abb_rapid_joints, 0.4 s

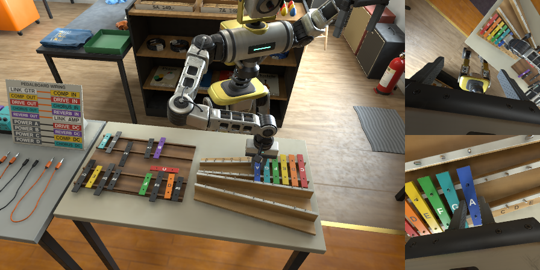R joints 75 37 -92 104 -105 82 96, 415 -129 56, 0 0 -100, -47 -88 0, 25. L joints 147 21 -106 67 -42 115 -130, 385 122 537, 0 0 -100, 0 -100 0, 110. Torso joints 441. Base. Camera 944 -542 852, -67 24 -70, 34 94 0
T_ROB_R: MoveAbsJ [74.6,37.2,-91.8,103.9,-104.6,82.1,96.0], vmax, fine, tool0;
T_ROB_R: g_MoveTo 25.4;
T_ROB_L: MoveAbsJ [146.5,20.6,-105.5,67.4,-42.4,115.1,-129.6], vmax, fine, tool0;
T_ROB_L: g_MoveTo 110.0;
Set_torso [441.2];
Set_base [0.0,0.0,0.0];

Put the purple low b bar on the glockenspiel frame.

T_ROB_R: MoveAbsJ [76.8,46.3,-90.0,113.2,-102.2,84.7,95.5], vmax, fine, tool0;
Set_base [-0.3,-0.1,0.0];
